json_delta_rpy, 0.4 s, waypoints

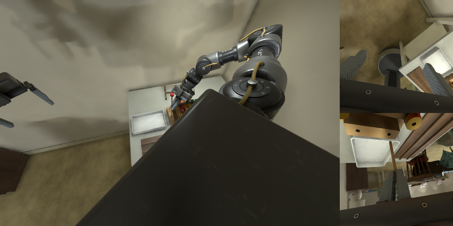R 342 -356 146, 7 77 -64, -100 9 0, 5. L 589 102 373, 0 0 -100, 0 -100 0, 110. Base. Head -49 57. Camera 96 -53 693, 36 -41 -84, -75 -66 0

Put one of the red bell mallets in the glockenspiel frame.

{"right": {"position": {"x": 0.2, "y": -0.3, "z": -5.6}, "grip": 0.04}, "left": {"position": {"x": -0.1, "y": 0.0, "z": 0.1}}, "base": {"forward": -0.1, "left": 0.0, "turn_left": 0.0}, "head": {"pan": 0.1, "tilt": 0.0}}
